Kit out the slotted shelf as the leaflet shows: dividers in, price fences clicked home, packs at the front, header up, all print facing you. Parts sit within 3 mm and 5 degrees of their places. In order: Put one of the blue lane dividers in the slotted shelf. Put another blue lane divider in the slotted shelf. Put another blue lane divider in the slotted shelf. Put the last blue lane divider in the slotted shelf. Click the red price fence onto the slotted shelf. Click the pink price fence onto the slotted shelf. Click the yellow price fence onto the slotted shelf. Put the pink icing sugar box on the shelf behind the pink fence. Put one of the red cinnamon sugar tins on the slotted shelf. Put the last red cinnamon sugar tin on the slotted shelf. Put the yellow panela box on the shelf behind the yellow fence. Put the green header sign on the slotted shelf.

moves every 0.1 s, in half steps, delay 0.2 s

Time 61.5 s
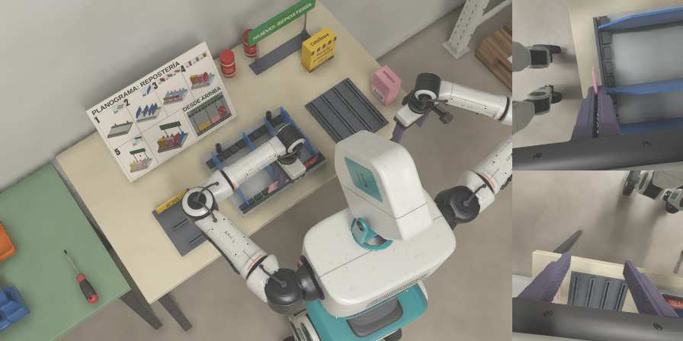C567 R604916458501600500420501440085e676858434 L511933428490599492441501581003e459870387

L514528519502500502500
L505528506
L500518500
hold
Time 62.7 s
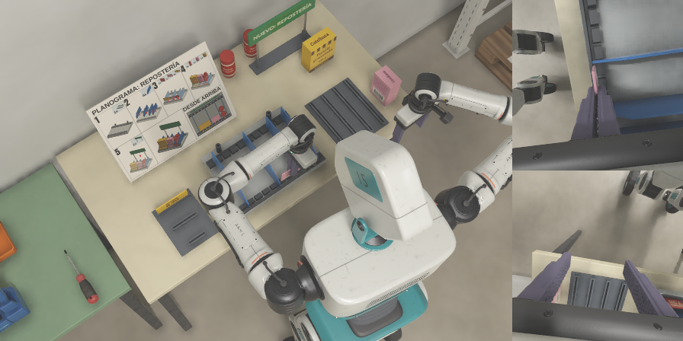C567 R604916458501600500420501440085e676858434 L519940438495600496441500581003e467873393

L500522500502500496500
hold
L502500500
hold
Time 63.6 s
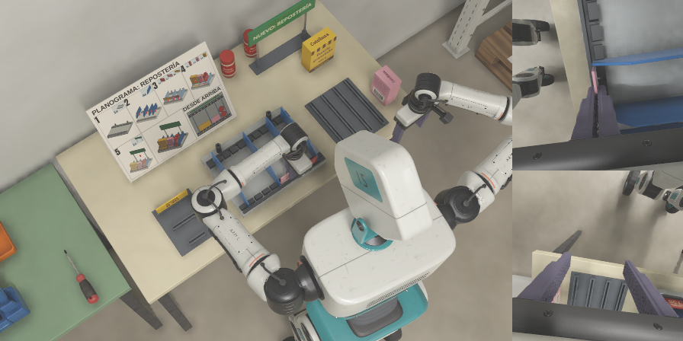C567 R604916458501600500420501440085e676858434 L518944438501600500441500581003e462877389

L500526502
L500528502
L500518500
L500518500
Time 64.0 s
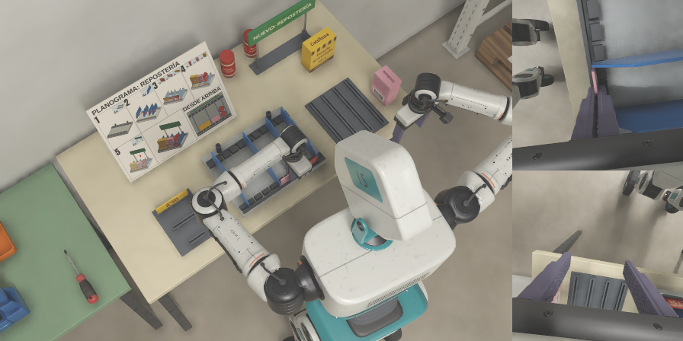C567 R604916458501600500420501440085e676858434 L518949438501600500441500581003e462879388

hold
L502518502500500500500
hold
hold
L502508500
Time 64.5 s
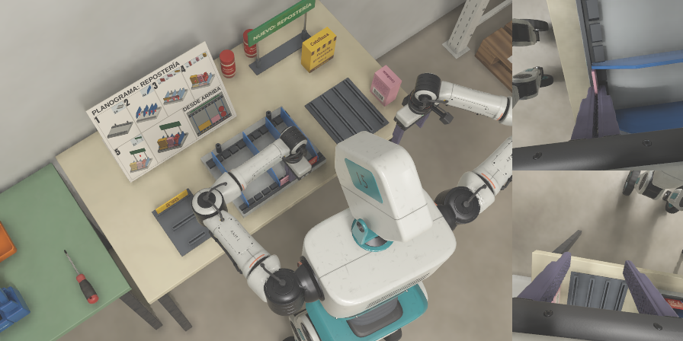C567 R604915458501600501420501440085e676858434 L518949437501600501441500581003e462879388

L502500500
L502498500
hold
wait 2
L502502500
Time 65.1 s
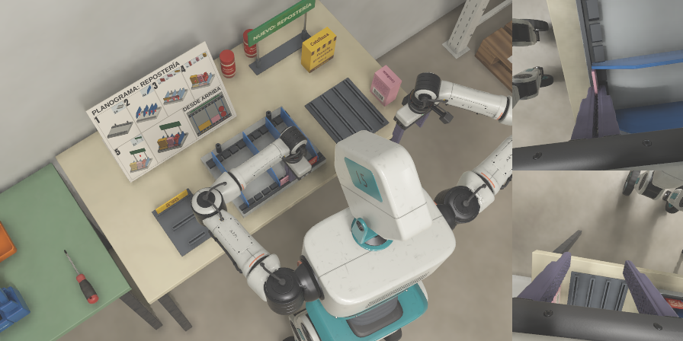C567 R604916458501600500420501440085e676858434 L518949437501600501441500581003e462879388

L502506500500500500521
hold
hold
hold
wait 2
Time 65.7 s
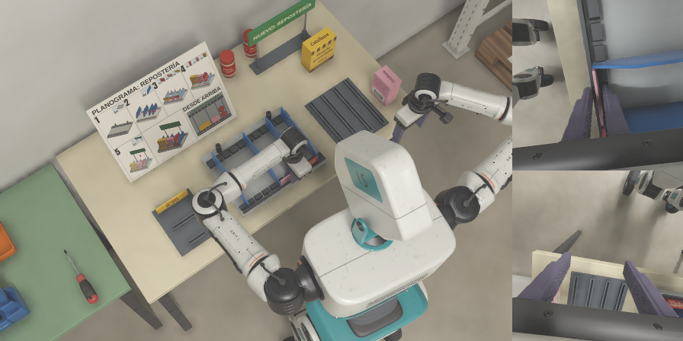C567 R604916458501600500420501440085e676858434 L519949437501600500441500581024e462879388

L498498500
L500486502
L500470502
L496444500
L484424497500500500506
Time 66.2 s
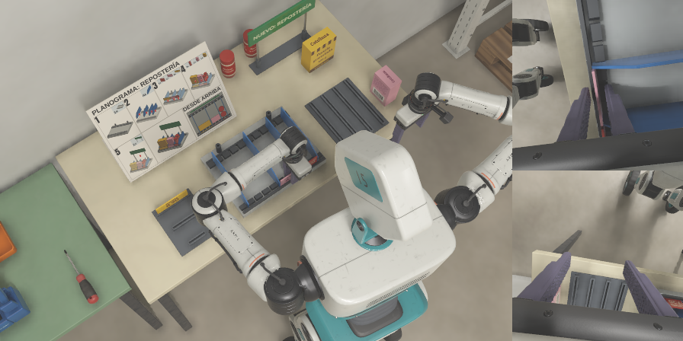C567 R604916458501600500420501440085e676858434 L518948438501600500441500581024e462879388

L455426492
L424444485
L402466480
L392484479
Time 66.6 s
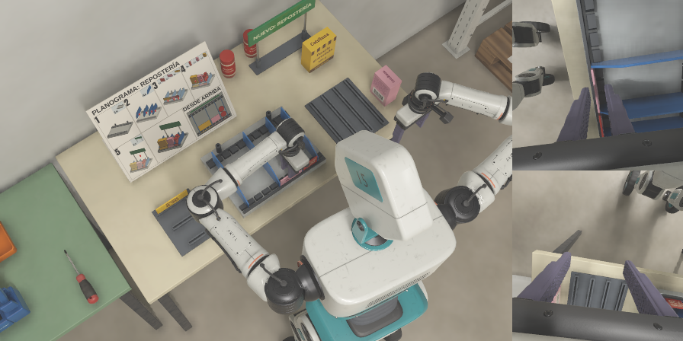C567 R604916459501600500420501440085e676858434 L514934437501600501441500581024e458872387

L390496478
L390502478
L388504478
L388504480
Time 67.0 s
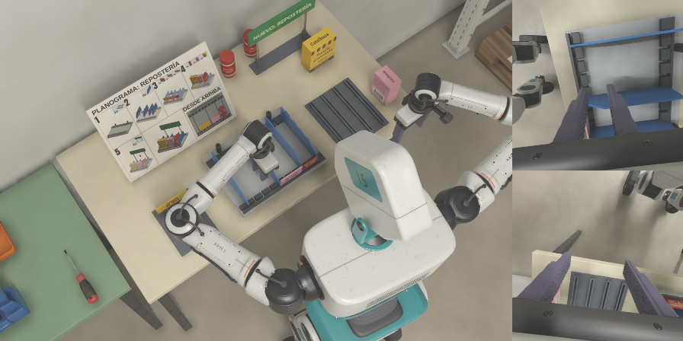C567 R604916458501600500420501440085e676858434 L491929432501600501441500581030e446869373

L388506482
L390508482
L394512481
L396518479
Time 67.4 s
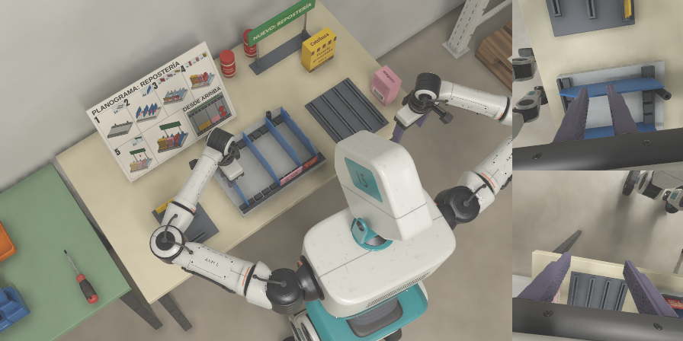C567 R604916458501600500420501440085e676858434 L467930428501600501441500581030e438869359

L396528479
L398536481e491498471
L404542482e494500480
L414540485e499510486
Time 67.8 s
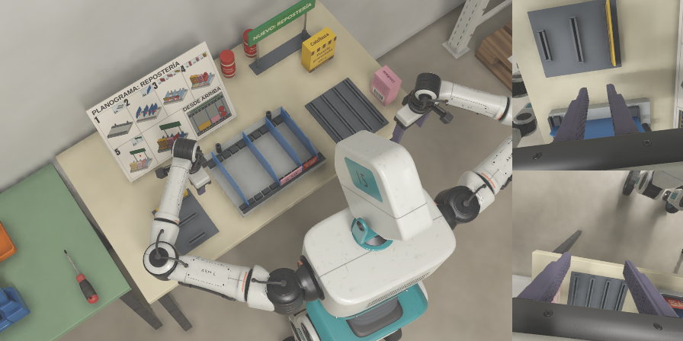C567 R604916458501600500420501440085e676858434 L444934423501600501441500581030e435870349

L439532489
L463522491
L484512495
hold
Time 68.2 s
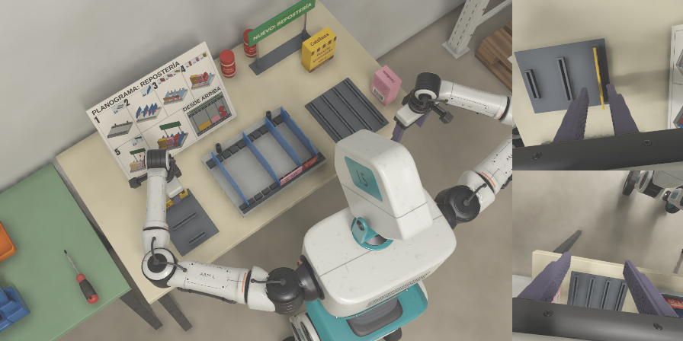C567 R604915458501600500420501440085e676857434 L426943420502600500441501581030e434871346

hold
hold
L500510502
L500522502
L502536502
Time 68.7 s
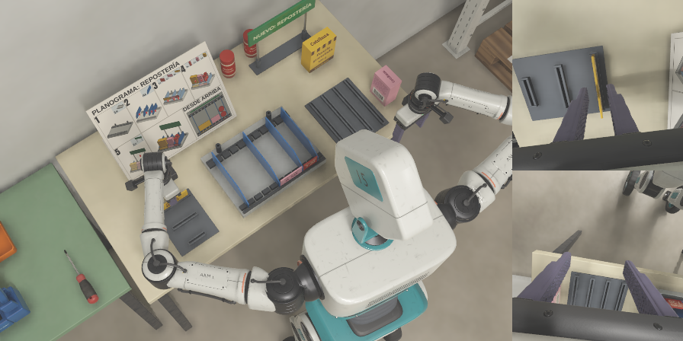C567 R604916458501600500420501440085e676857434 L424944419501600501441500581030e434872345

L502542502
L502536502
L500524500
L500512500
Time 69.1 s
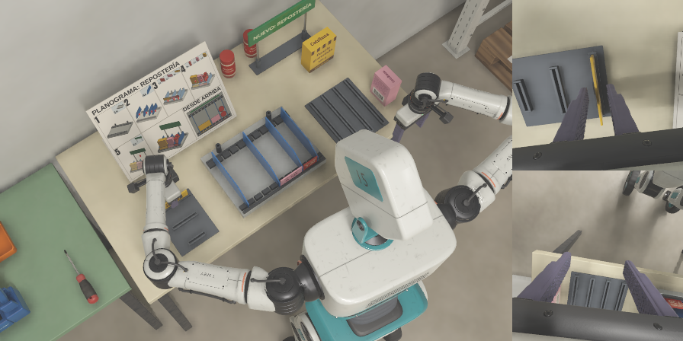C567 R604916458501600500420501440085e676857434 L424951420501600500441500581030e435874346

hold
L500500500
L500500500500500500470
hold
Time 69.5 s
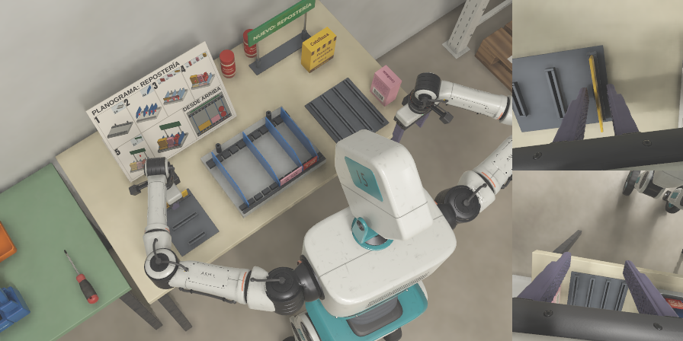C567 R604916458501600500420501440085e676857434 L424954420501600501441500581030e435876346

hold
hold
hold
hold
L500498500
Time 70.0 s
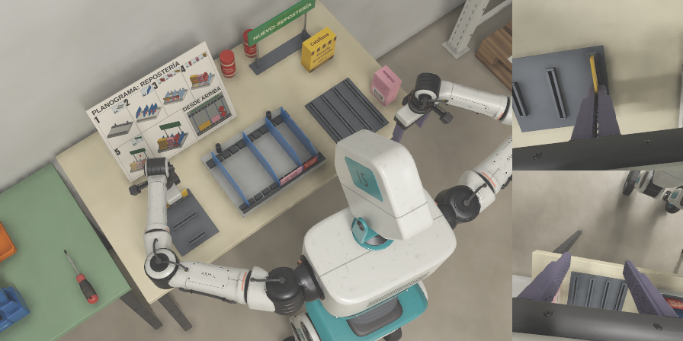C567 R604916458501600500420501440085e676857434 L424954420501600500441500581003e435876346

L500486500
L502472498
L514462499498500502500
L532456501
L558450503498500502500
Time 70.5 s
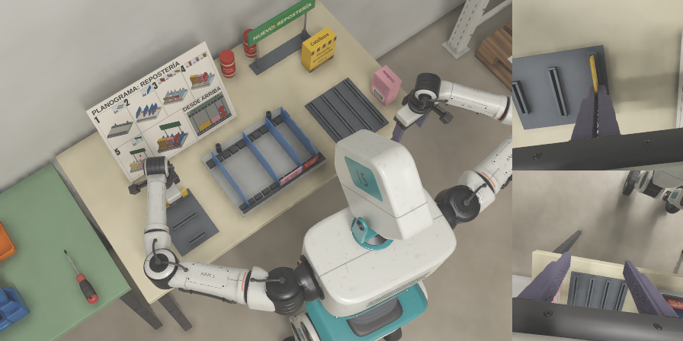C567 R604916458501600500420501440085e676857434 L424952420501600501441500581003e435875346

L582448501498500502500
L593452502496500502500
L595454506
L597456508496500500500
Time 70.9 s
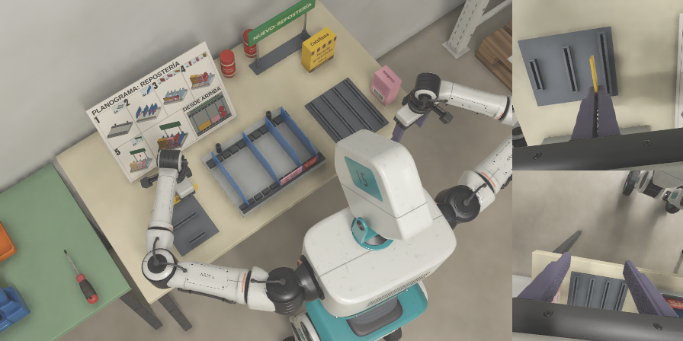C567 R604916458501600500420501440085e676857434 L436941420498600500441499581003e434871346

L597454506496500502500
L599454505e512478543
L599456505498500502500
L601466503
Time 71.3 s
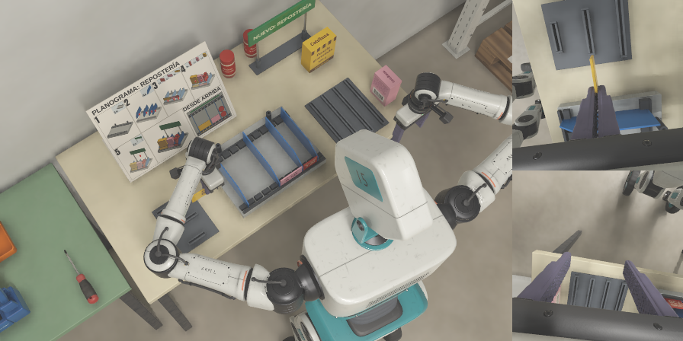C567 R604916458501600500420501440085e676857434 L457931421496600497441500581003e436869352

L604480501496500502500
L602508499496500502500
L594534500498500502500
L572554500498500502500
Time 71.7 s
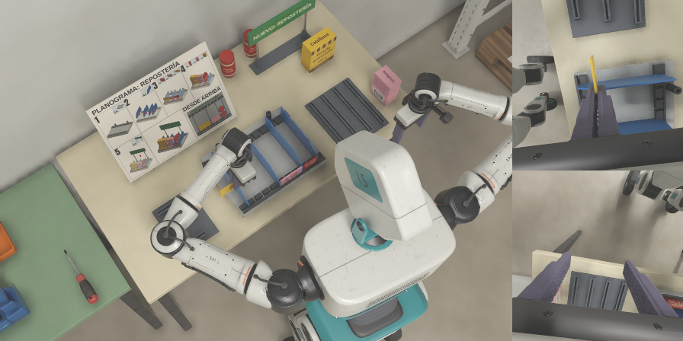C567 R604915458501600500420501440085e675858434 L479924422494600496441500581003e441865364

L550560500
L526552502
L508536501
L500518502
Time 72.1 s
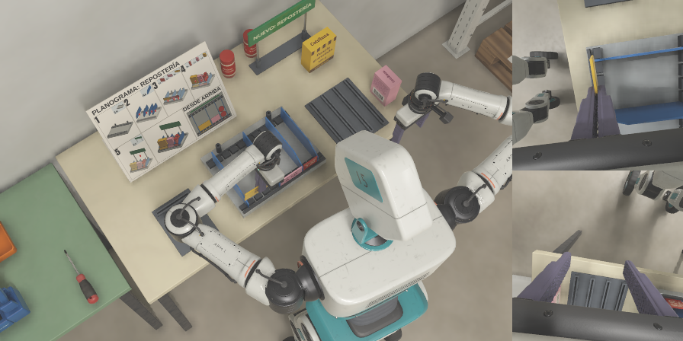C567 R604916459501600500420501440085e675858434 L496934422492599494441500581003e447870375

L498506500
hold
L500500500
hold
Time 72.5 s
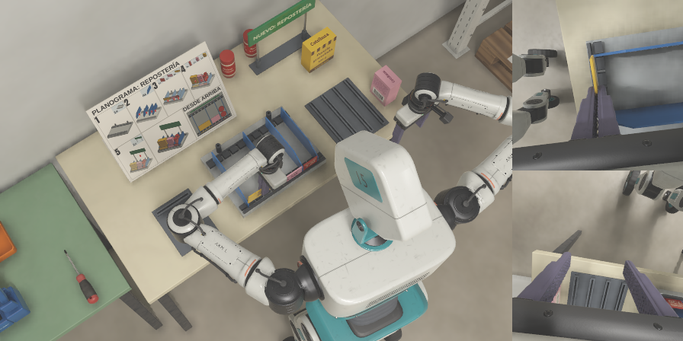C567 R604916458501600500420501440085e676858434 L496939422492600494441500581003e448873375

L504500504
L509502507502500498500
L507506505505500492500
L500512502509500487500
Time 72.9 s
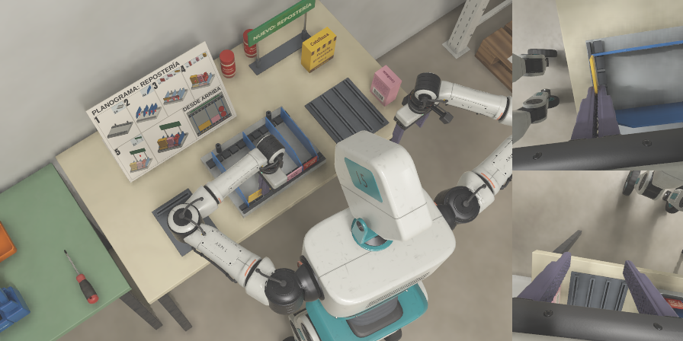C567 R604916458501600500420501440085e676858434 L497939423492600495441500581003e448873375

L496522498509500489500
L496528496505502493500
L498520498
hold
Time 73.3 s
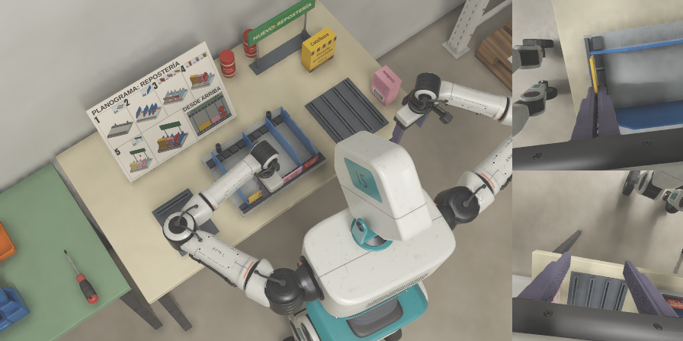C567 R604916458501600500420501440085e676858434 L497942423500600500441500581003e445875371

hold
hold
L502506500500498500500
L502512500
L500514500
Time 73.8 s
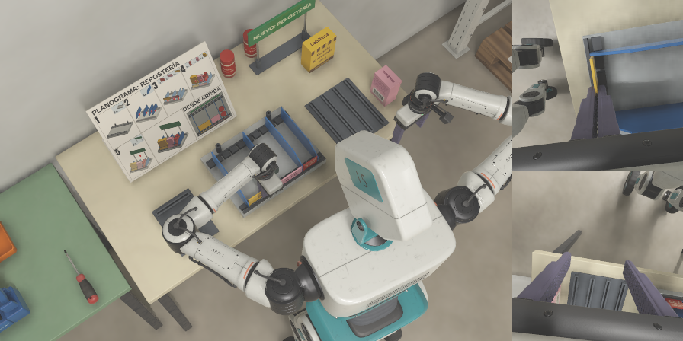C567 R604916458501600500420501440085e676858434 L497944423500600500442500581003e445877369

L500516500
L500524500
L500530502
L500522502
